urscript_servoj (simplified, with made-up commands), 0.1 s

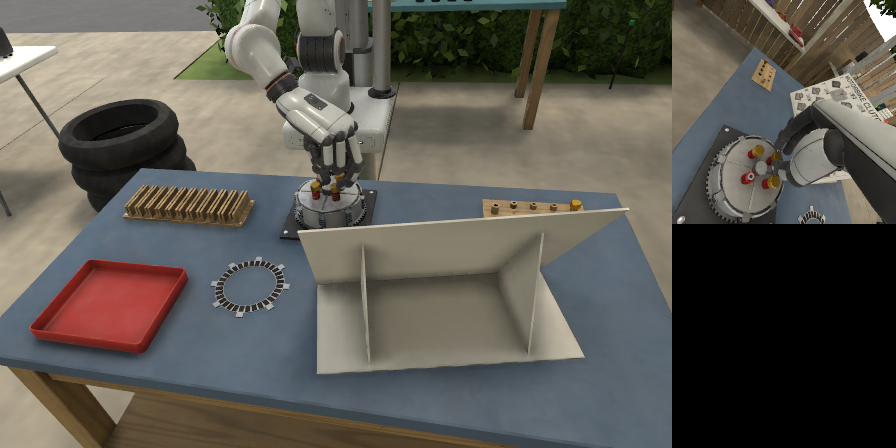R joints 2 7 116 33 63 -128, 548 128 117, 12 4 -99, 23 97 6, 19, tips 21 46 177, 34 87 178, 9 87 178, -14 57 94, -30 55 84. Torso joints 475. Base. Camera 1304 315 636, -75 -19 -64, -19 98 -7
servoj([0.0379, 0.1238, 2.0255, 0.5780, 1.1058, -2.2270])
rq_move(219)
set_thumb([0.021, 0.046, 0.177])
set_index([0.034, 0.087, 0.178])
set_middle([0.009, 0.087, 0.178])
set_ring([-0.014, 0.057, 0.094])
set_little([-0.030, 0.055, 0.084])
set_torso([0.475])
set_base([0.000, 0.000, 0.0000])

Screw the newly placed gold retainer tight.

servoj([0.0427, 0.3005, 1.8110, 0.3354, 1.4741, -2.5887])
set_thumb([0.021, 0.047, 0.177])
